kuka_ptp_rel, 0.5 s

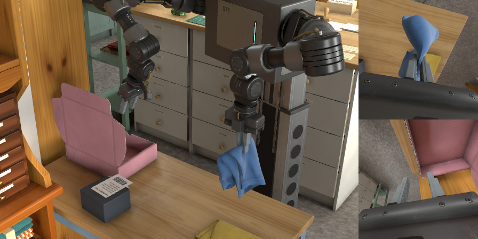R joints 104 15 -132 123 -72 -8 90, 429 -268 173, 8 -37 -93, 97 22 0, 40. L joints 110 44 -117 137 -71 0 12, 380 287 241, 0 0 -100, -21 98 0, 8. Torso joints 795. Base. Camera 1425 1277 1109, -55 -68 -47, -78 63 0

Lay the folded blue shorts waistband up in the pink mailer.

R: PTP_REL {A1 -0.02, A2 0.06, A3 -0.02, A4 -0.04, A5 0.03, A6 -0.03, A7 -0.10}
L: PTP_REL {A1 1.80, A2 5.09, A3 -0.35, A4 1.57, A5 -1.65, A6 0.98, A7 -3.38}
L: GRIP(5.0)
